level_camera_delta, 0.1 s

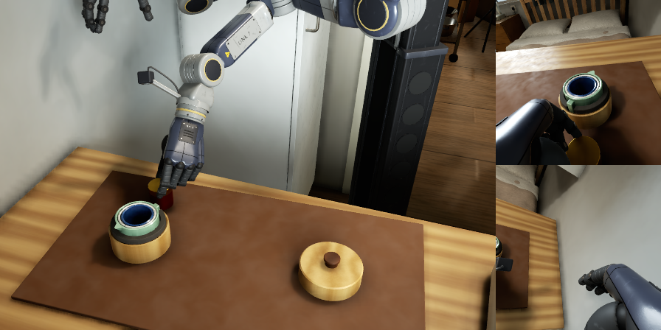R -248 366 986, 0 100 -7, -74 -5 -67, 96, tips 15 -12 123, 21 106 124, 4 106 125, -13 107 122, -28 104 102. L -169 617 776, -41 91 -6, -15 0 99, 26, tips 15 -17 124, 15 -73 125, 6 -44 72, -10 -40 64, -21 -39 58. Camera 676, 0 59 81, 100 0 0

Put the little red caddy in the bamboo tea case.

R500500500500500500500 L500496500500500500485t501485497i501515497m500500497r500500497l501499497
